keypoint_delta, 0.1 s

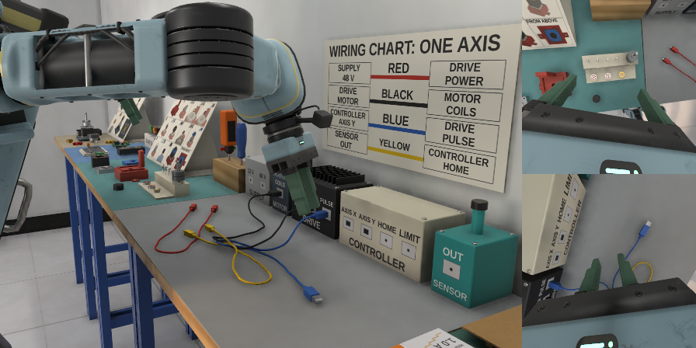R 81 231 796, 30 94 -17, -48 0 -88, 31. L -358 138 1365, 41 91 8, 18 0 -98, 110. Base. Camera 350, 0 22 98, 100 0 0

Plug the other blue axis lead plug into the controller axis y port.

R502501483500499485486499494 L500500500
